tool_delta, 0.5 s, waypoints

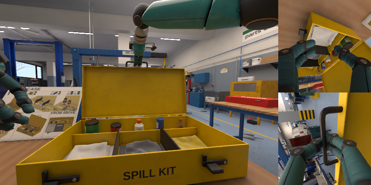R -14 -142 549, -11 46 88, 6 89 -46, 0, tips 0 -6 145, 12 1 145, -12 2 145. L -260 57 200, 22 89 39, -50 -24 83, 40, tips 0 29 146, 12 -28 147, -12 -28 147. Base. Head -8 3. Camera 1111, 0 5 100, 100 0 0

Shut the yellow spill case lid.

R500524453499500500501t500512494i500492497m500493497 L500500501500500500501t500500500i500500500m500500500 B500500500
